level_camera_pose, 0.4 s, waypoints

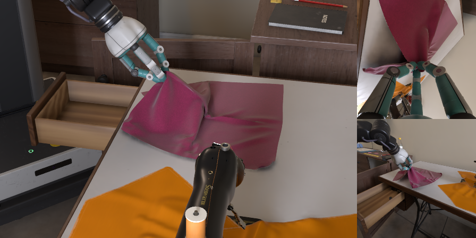R -42 600 1106, 65 74 -14, 73 -67 -15, 1, tips 0 -8 148, 8 5 148, -7 4 148. Camera 1458, 0 54 84, 100 0 0
R489650527565574486573433485001t500500500i500500500m500500500

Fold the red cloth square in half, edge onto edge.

R502636524583552482551415489000t500510495i488493493m512493493
